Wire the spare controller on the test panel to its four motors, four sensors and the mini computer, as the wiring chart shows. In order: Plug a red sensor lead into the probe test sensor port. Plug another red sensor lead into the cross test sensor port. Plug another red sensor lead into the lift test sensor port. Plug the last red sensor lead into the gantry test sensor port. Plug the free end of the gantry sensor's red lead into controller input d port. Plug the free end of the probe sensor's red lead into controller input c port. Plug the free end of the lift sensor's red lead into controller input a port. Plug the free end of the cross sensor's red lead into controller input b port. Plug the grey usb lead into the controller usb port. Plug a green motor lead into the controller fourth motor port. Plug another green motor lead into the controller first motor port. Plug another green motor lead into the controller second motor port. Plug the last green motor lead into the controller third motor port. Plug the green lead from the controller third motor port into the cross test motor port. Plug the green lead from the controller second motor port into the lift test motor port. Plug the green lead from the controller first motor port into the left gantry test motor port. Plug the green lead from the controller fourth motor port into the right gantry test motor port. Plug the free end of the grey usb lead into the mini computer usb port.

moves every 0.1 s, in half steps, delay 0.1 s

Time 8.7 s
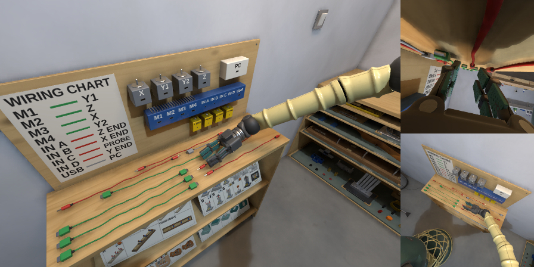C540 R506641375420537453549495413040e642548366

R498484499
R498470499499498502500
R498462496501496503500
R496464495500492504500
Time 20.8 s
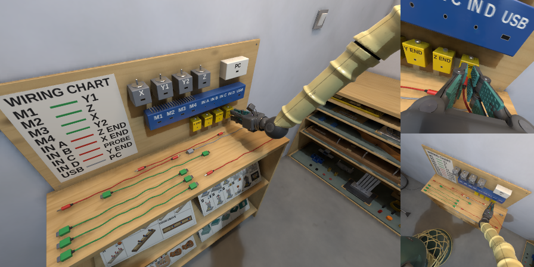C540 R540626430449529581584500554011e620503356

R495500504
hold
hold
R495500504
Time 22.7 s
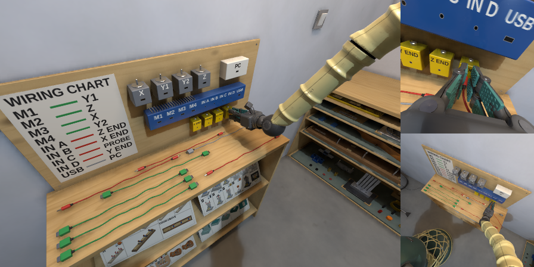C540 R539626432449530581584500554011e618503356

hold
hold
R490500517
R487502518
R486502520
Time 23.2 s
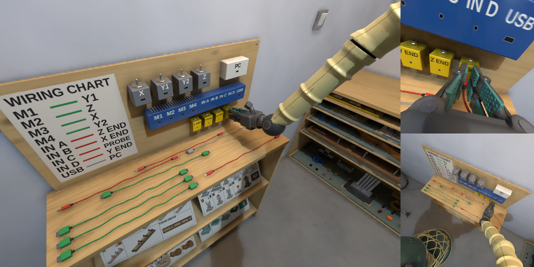C540 R539626432449531580584500554011e618503356

R485500521
hold
hold
R486500520
hold
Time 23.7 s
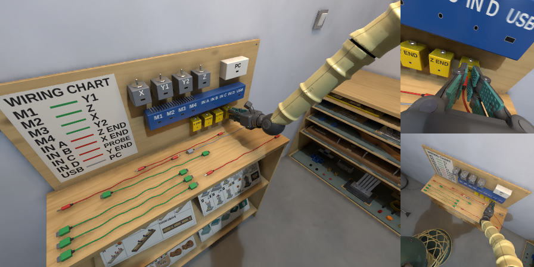C540 R539626433449531580584500554010e617502356

hold
R488500516
R490500513
R492500509
R493500508
R495500504
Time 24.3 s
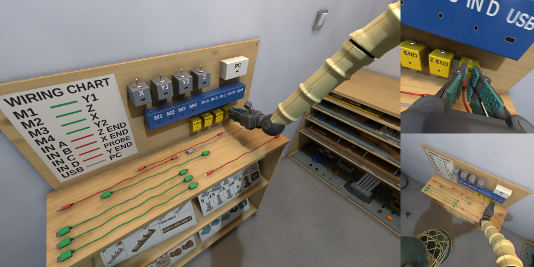C540 R539626432449530581584500554010e617503357

R497500501
R498498499
R499498497
hold
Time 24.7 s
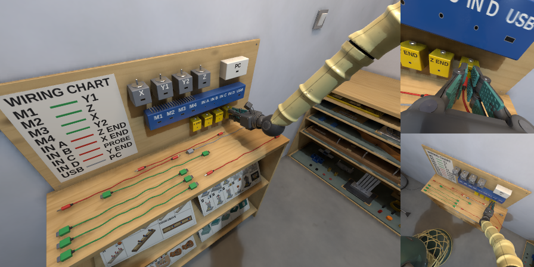C540 R539626432449529581584500554011e618503357

hold
R499498497500500500529
hold
hold
hold
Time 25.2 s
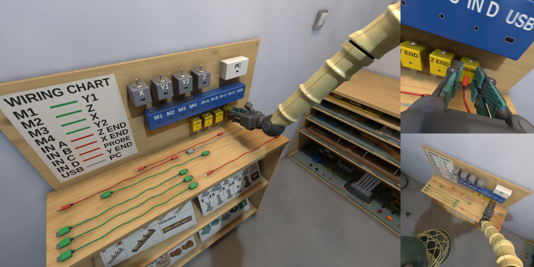C540 R539626432449530581584500554040e618503356

hold
hold
R500498496
R501494494
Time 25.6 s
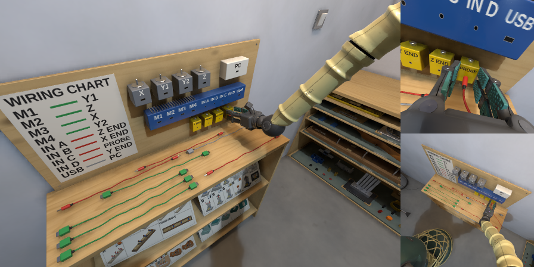C540 R539625432449530581584500554040e618503356

R505492491
R506490490
R505488487
R506488485
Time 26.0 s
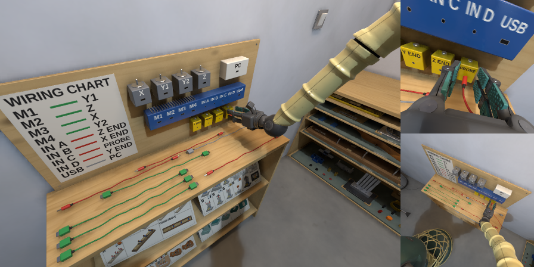C540 R540623429449530581584500554040e620501355

R507490488
R507492492
R503496495
hold
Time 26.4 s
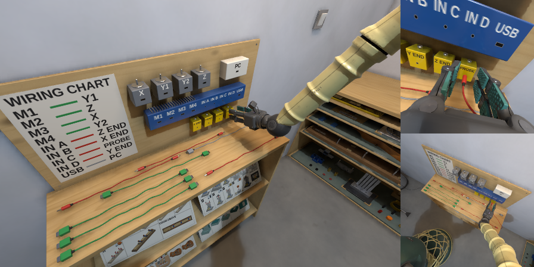C540 R542622428449530581584500554040e621499353

hold
R505498491493500496486
R511498481485498491500
R515496471479498485500
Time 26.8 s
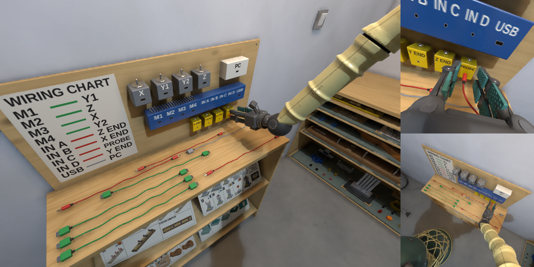C540 R543622426449536579584500554025e621496351

R517498468473500482500e458432461
R514498469472500481500e433424456
R513500470472500481500e421428453
R513500470470500480500e420438455
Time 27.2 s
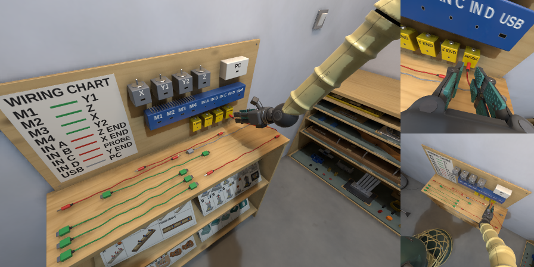C540 R547622418456559567584500555026e610481342

R512500472470500480500e425446458
R508500475472504481500e429456463
R504504477472508481500e434466466
R503506476471508483500e440476472
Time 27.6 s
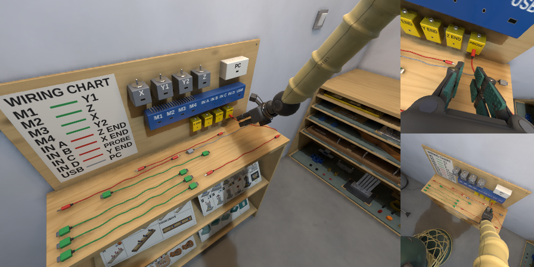C540 R548623413465576556585501552026e595472334

R501510475470508484500e449482479
R498512476471510483500e460490488
R495512476471510483500
R492514474470510484500e487502502
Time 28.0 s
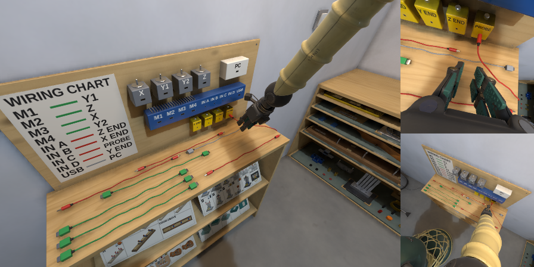C540 R548625408478590539589501546026e587469331

R493512477472510484500e497508510
R492510482474510485500
R491508488478512487500e500512516
R489506491492520493500e465502500
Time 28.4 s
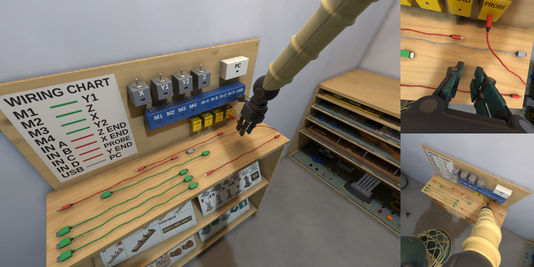C540 R546628404492597522593500536026e586471334

R487504495508526498500e422490479
R484502495516530500500e395490466
R483502497516530500500e384494461
R484502500516530500500e377500457
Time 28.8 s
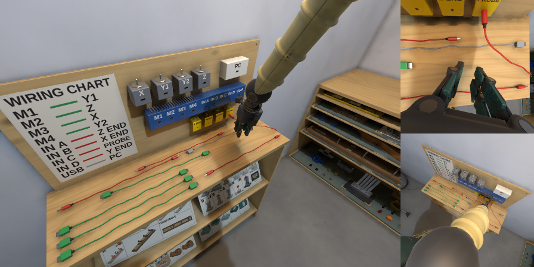C540 R543629403498594533599497514026e566470328

R485500502516530500500e370506453
R481500500516530500500e369516450
R481500500517530499500e371524447
R483504501517528499500
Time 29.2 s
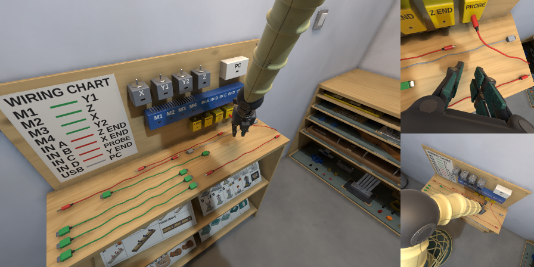C540 R540629404506590542600496494026e539473319

R484504504516530500500
R482502503516530500500
R486500504514524499500
R491502499507514500500
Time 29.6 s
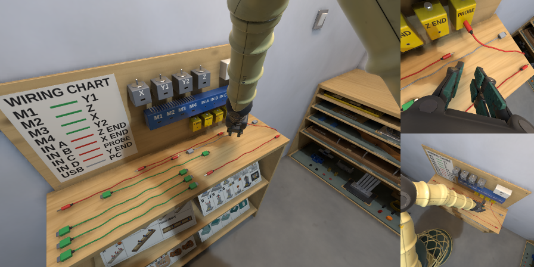C540 R536629405516585551596498472026e515482308

R497500501
hold
hold
hold
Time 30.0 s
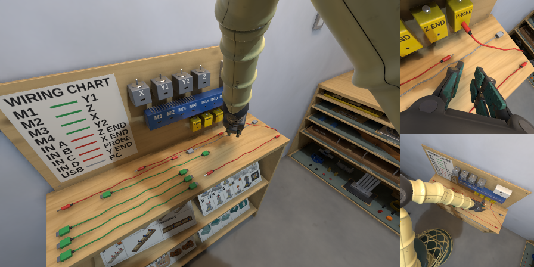C540 R536630405517585550596498471026e514482307

hold
hold
Re502500501
Re502498501
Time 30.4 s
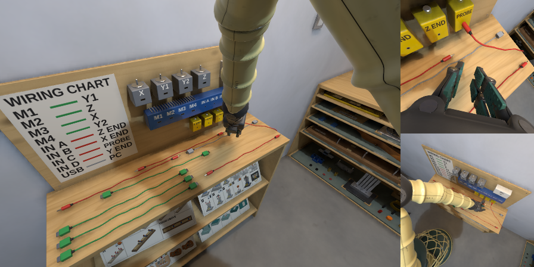C540 R536630405517585550596498471026e514482307

Re503498502
Re503498502
Re503498502
Re503498502
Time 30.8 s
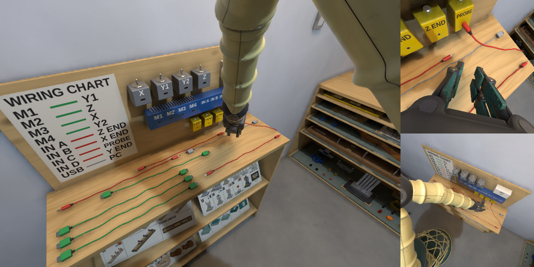C540 R536630405517585550596498471026e515482308

Re503498502
Re505498503
Re507496504
Re507496504
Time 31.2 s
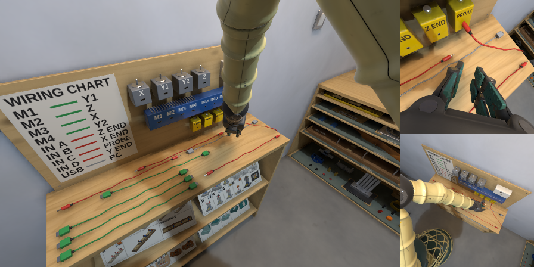C540 R536630405517585550596498471026e516481308

Re509496505
Re510496506
Re514494508
Re519492511
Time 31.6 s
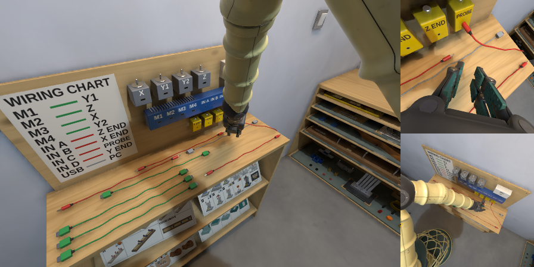C540 R536630405517585550596498471026e518480310

Re527490514
Re535486519
Re546484525
Re552484531
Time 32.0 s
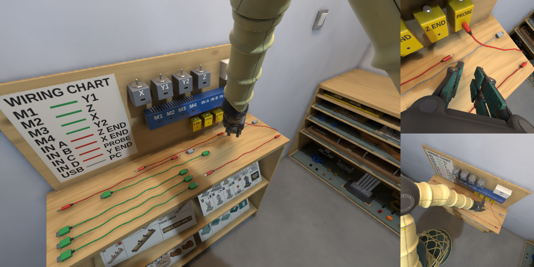C540 R536629405517585551596498471026e526477314

Re558484535
Re563486535
Re566488534
Re569492536
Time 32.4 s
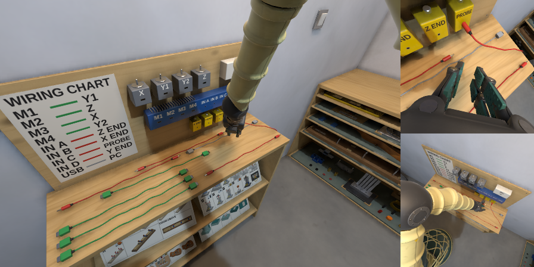C540 R536629405517585551596498471026e539474321

Re570494539
Re568498538
Re571500537
Re571504537
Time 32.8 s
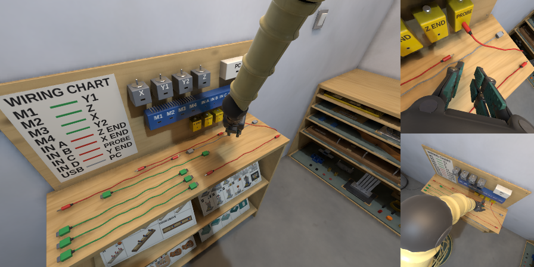C540 R536630405517585550596498471026e554474329

Re571508537
Re570512535
Re570514535
Re569518536
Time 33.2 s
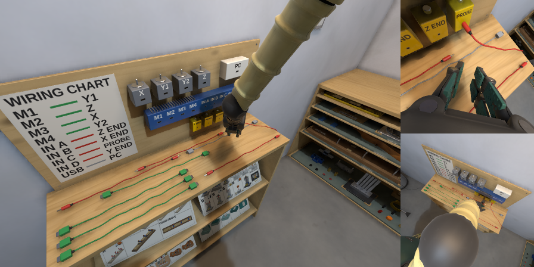C540 R536629405517585550596498471026e570476336

Re567520535
Re567524533
Re567528533
Re565530532
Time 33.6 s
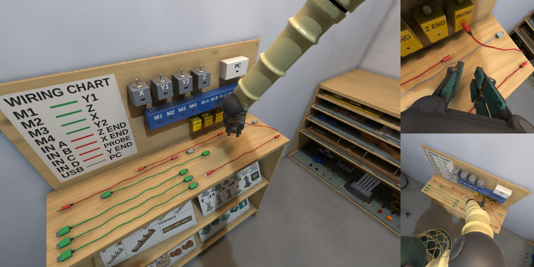C540 R536629405517585550596498471026e585481343

Re562532532
Re563536531
Re560538528
Re558540527
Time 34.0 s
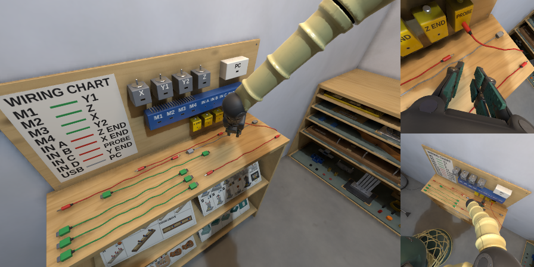C540 R536630405517585550596498471026e599488350

Re556542526
Re555546525
Re553548524
Re550548522
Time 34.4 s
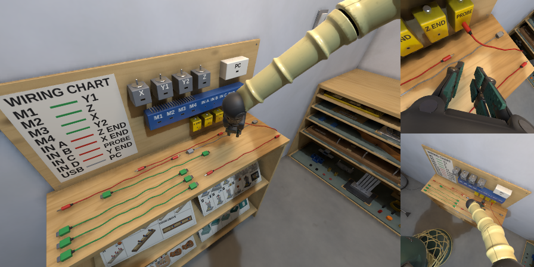C540 R536629405517585550596498471026e611498355

R495502501508508498500e510532518
R488502505516518496500
R483502506521520492500
R481500505524518486500
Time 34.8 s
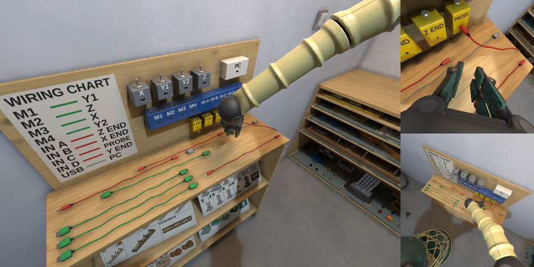C540 R533630406527577558591498460026e605501358

R483504506525516485500
R480506509525514485500
R482506510526514483500
R482504510526516483500
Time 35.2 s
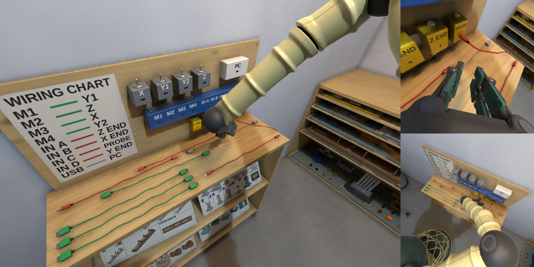C540 R530631408543561567586496449026e584502359

R482504510526516483500
R484506511526516483500
R483506513526514483500
R481504512525514485500
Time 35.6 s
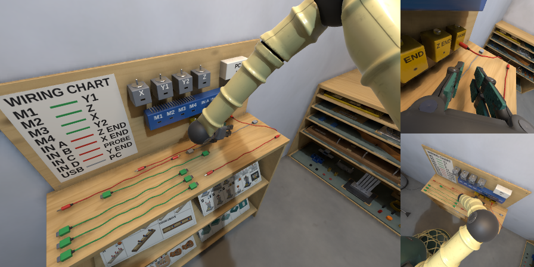C540 R527632411556544571580496440026e563508359

R483504509522512487500
R489504507517510491500
R495502504510506494500
hold
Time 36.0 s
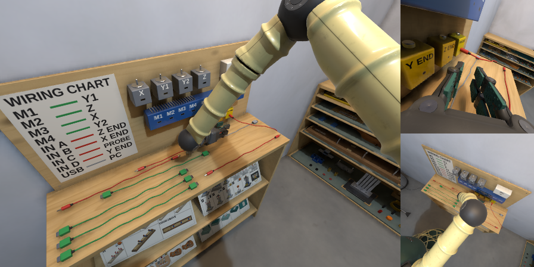C540 R524633413564530571575499433026e551514359

hold
hold
hold
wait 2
R501504503500500500496
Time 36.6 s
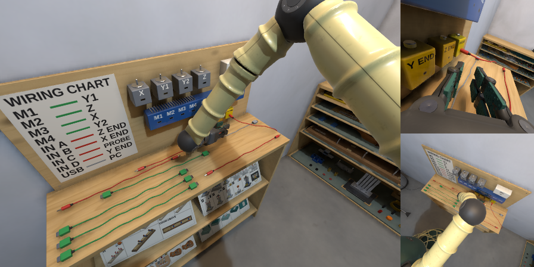C540 R524633413564530571575499433026e551514359

R499508509
R497512512
R496512514
R496512514500502500500
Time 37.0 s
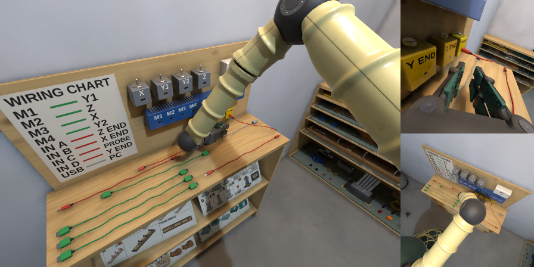C540 R524635415564530571575499433022e551517360

R496512514
R494514515
R493514512
R493512508
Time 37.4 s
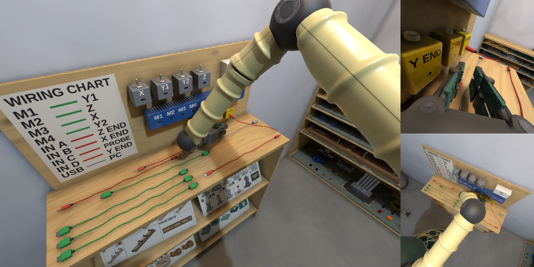C540 R523638418565530570574498433022e549520361

R495506504
R497502501
hold
hold
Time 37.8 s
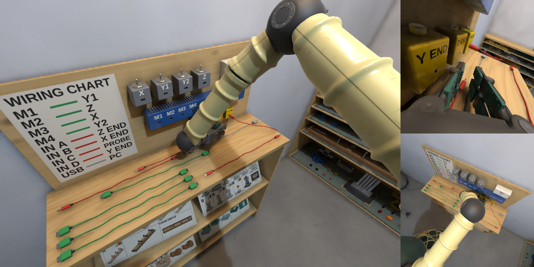C540 R522640419565530570574499433022e549521361

R497502501
R496504502
R498506503502502501500
R499508502
R497510501
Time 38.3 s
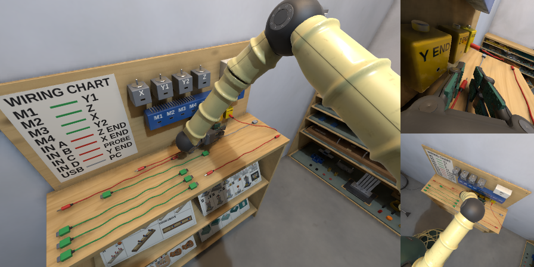C540 R522641420565530570573499432022e548523362

R498510499
R498508499
R500504500
R500504500
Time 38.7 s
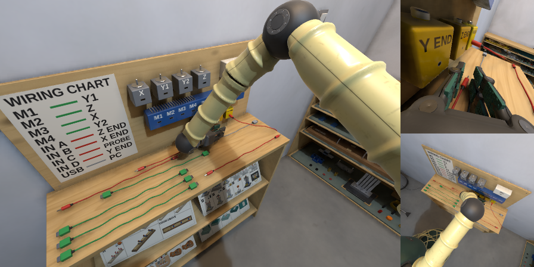C540 R521642420565530570573499432022e547524362

hold
hold
R500504500502500501478
hold
hold
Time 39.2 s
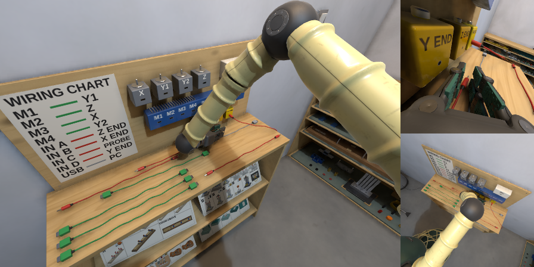C540 R522643420565529570573500432011e547525362

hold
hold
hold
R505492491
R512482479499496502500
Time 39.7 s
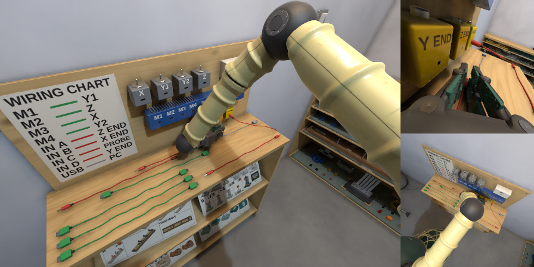C540 R522642418565529570574500432011e547524362

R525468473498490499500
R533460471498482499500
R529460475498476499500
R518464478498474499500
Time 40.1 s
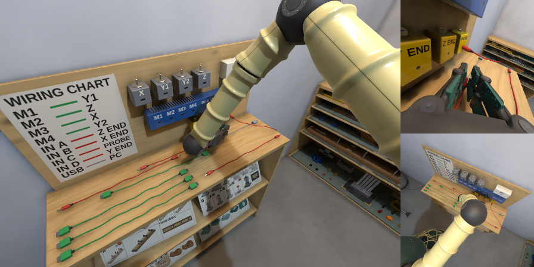C540 R528635413555530578582499442012e554513359

R510466480500472500500
R507468481500470500500
R505472484500470500500
R502476485500470500500
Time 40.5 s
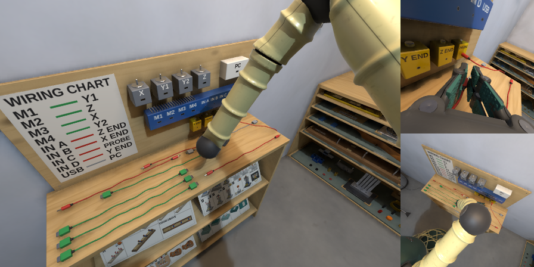C540 R529628409537530588592499462011e561502356

R496482486500470500500
R494488487500468500500e539484500
R492494486500468500500e561500515
R492498486500468500500e573512522
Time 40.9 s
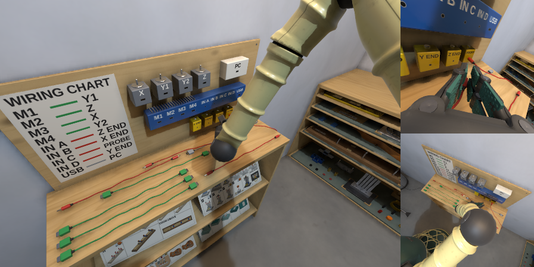C540 R528625406515530594599499484011e570499355

R488500486500468500500e573516522
R484498484502468501500e557510513
R479498481502468501500e554510511
R476500479500468500500e560516512
